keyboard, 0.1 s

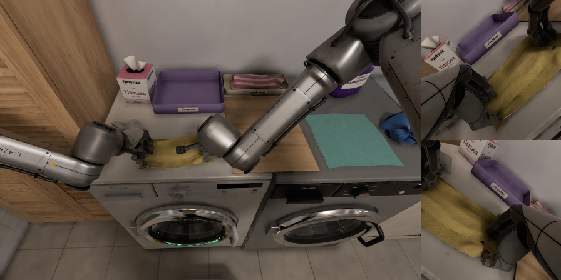R -15 534 410, 1 100 1, -15 -1 99, 38, tips 15 27 134, 24 84 135, 6 78 135, -11 76 131. L -210 533 392, 1 100 1, -12 1 -99, 28, tips 15 -31 134, 25 -74 135, 6 -75 135, -12 -71 131. Base. Head 0 49. Camera 550, 0 75 66, 100 0 0

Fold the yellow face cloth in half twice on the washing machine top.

R> w1 z2 L> f1 w1 thumb 0 1 0
